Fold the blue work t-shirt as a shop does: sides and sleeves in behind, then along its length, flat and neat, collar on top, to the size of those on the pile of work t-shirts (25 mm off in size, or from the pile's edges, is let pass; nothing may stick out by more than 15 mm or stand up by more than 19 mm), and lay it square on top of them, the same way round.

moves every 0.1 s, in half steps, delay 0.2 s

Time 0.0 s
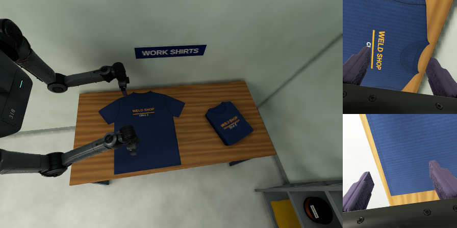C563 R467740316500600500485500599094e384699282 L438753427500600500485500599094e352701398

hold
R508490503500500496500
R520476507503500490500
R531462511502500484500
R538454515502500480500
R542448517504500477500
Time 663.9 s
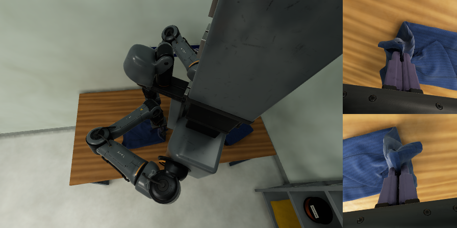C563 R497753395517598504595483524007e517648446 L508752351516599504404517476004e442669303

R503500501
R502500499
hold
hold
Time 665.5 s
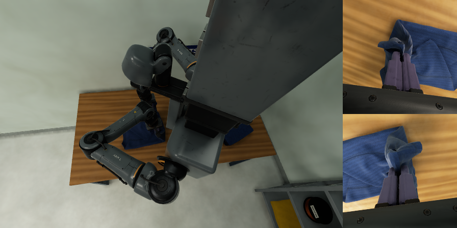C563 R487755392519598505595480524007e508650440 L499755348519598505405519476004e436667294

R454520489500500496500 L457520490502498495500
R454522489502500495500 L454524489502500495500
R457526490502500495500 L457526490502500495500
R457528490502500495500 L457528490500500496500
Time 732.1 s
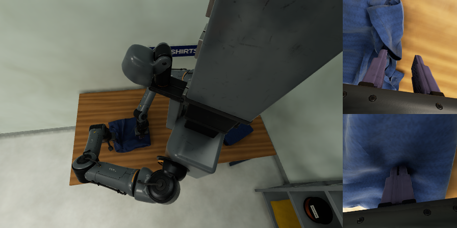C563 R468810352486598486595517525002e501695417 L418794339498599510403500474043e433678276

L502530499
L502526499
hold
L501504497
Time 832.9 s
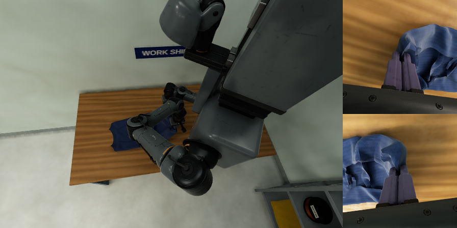C563 R521768403500600500597500525005e603706366 L535768360500600500403500475005e483670317

R521524504 L522524506e526530494
R522524506 L522522506e527532491
R521522504 L521522504e523526493
R519520503 L519522505e523524493
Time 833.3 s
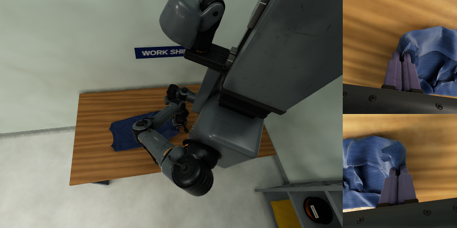C563 R526774405500600500597500525005e605705364 L540773361500600500403500475005e488677316

R518520506 L518520506e523522493
R518520506 L517518504e521520494
R517518504 L515518505e519518494
R514516503 L514516503e519516494
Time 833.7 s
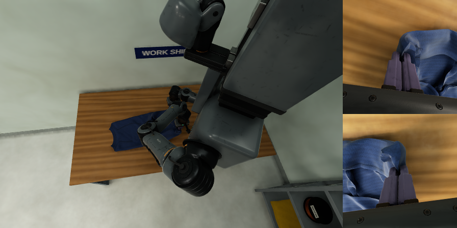C563 R530778406500600500597500525005e607704363 L543778363499600500403500475005e494682315

R512514504 L514514503e517514493
R510510503 L510512503e513512495
R507506501 L505506502e507508497
hold
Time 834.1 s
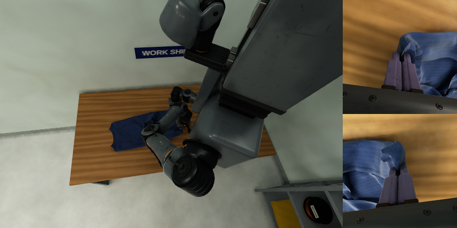C563 R532781406500600500597500525005e608704363 L546781363500600500403500475005e498685314

hold
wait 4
R498500501
R496500500 L497500499499500498500 B499499500
R493500499 L493500499 B498498499
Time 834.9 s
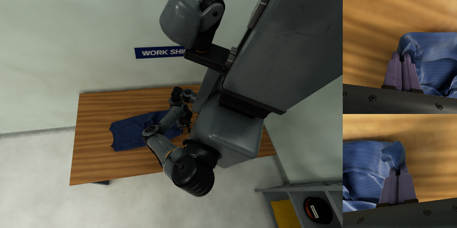C563 R533781406500600500597500525005e608704363 L546781363499600500403500475005e498686313

R490500497 L490500497 B496497499
R486500497 L486500497 B494497499
R481500495500498500500 L483500496 B493496498
R476498495 L479500496500498500500 B492494497
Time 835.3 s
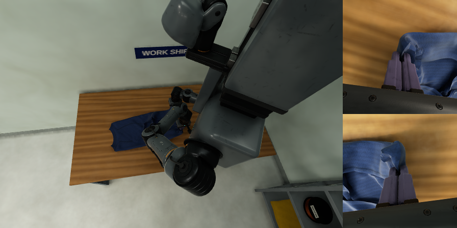C563 R533782406500600500597500525005e609704364 L546781363500600500403500475005e498685313

R475498497 L477500496 B491493497
R474500495 L474500495 B490493497
R468500491 L472500494 B489493497
R467500492500498500500 L469500493500498500500 B488492497
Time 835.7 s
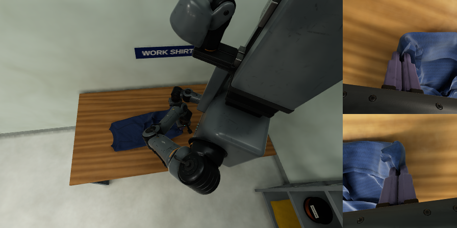C563 R533781407500600500597500525005e611706368 L546781363500600500403500475005e499685312

R467500494 L470500495 B487491497
R467500494 L467500494 B487491497
R462498492500498500500 L467500492500498500500 B487491496
R462500492 L465500493 B487491496
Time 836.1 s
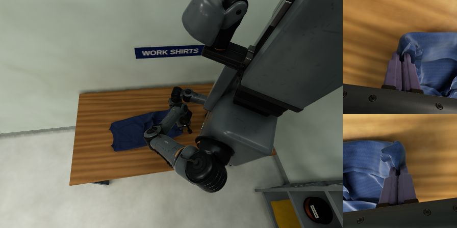C563 R533781407500600500597500525005e614707373 L546782363500600500403500475005e501684311

R465500493 L467500494 B487491496
R467500492499498503500 L469500493500498500500e479488491 B487491497
R467500492 L469500493 B488492497
R469500493 L470500495 B489493497
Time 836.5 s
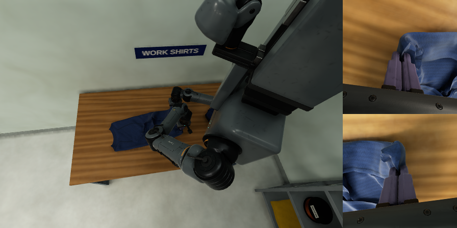C563 R533781407500600500597500525005e616708376 L546782363500600500403500475005e503682310

R469498493 L472500494 B489493497
R474498494500498500500 L476500495500498500500 B490493497
R479500496 L481500495 B491494497
R480500498 L481500497 B493495498
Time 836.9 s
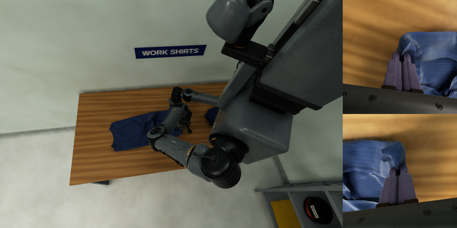C563 R533781406500600500597500525005e617709379 L546782363500600500403500475005e505681310

R483500496 L483500496 B494496499
R486500497 L487498499 B495497499
R492500497 L491498499 B497498499
R497500497 B499499499
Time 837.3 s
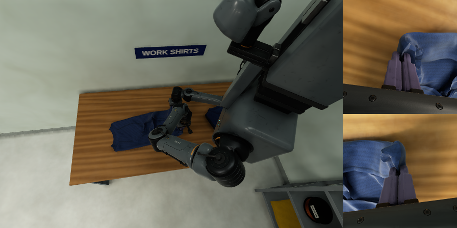C563 R533781406500600500597500525005e618709380 L547781363500600500403500475005e506680309

hold
hold
R500500500
hold
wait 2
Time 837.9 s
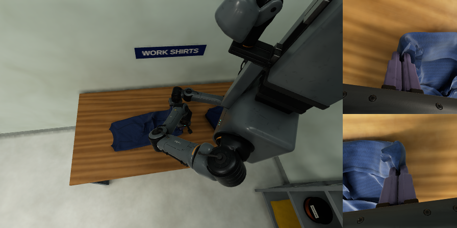C563 R533781406500600500597500525005e618709381 L546781363500600500403500475005e506680309

hold
R500498500e502506499 L500498500e497504499
Re503514497 Le494510500
Re503522497 Le491514499
Re502526495 Le491518499
Re502532495 Le489520500
Re502536495 Le488522503
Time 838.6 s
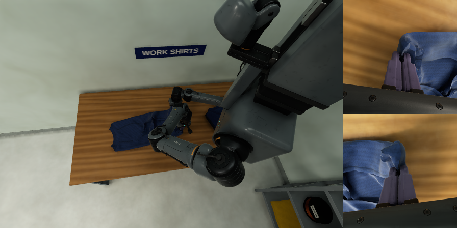C563 R532781406500600500597500525005e618714380 L546781363500600500403500475005e505683309

Re502538495 Le488524503
Re500540494 Le490526502
Re500540494 Le491526504
Re498540494 Le491526504
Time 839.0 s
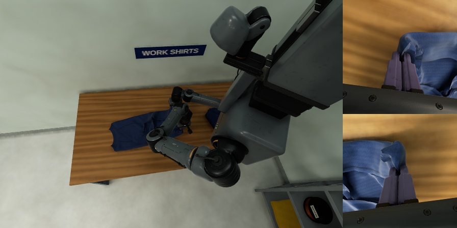C563 R533781406499600500597501525005e619722379 L546781363500600500403500475005e502689309

Re498538494 Le492524506
Re497534497 Le492522506
Re497530497 Le493518505
R500502500e497524497 L500502500e495514504
